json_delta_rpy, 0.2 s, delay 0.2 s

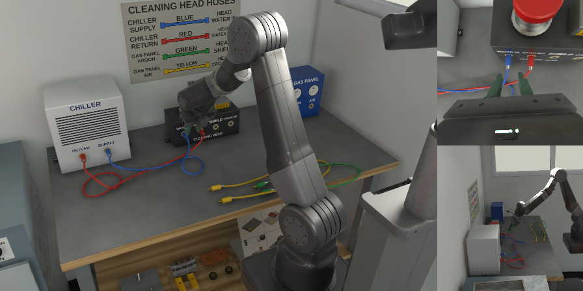R 658 68 108, 47 6 -88, 12 -99 0, 34. Base. Camera -444 474 802, 76 -35 -54, -42 -91 0

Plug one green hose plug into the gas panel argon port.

{"arm": {"position": {"x": -23.8, "y": -11.2, "z": 1.6}, "rotation": {"roll": -0.3, "pitch": 0.3, "yaw": 7.8}}}
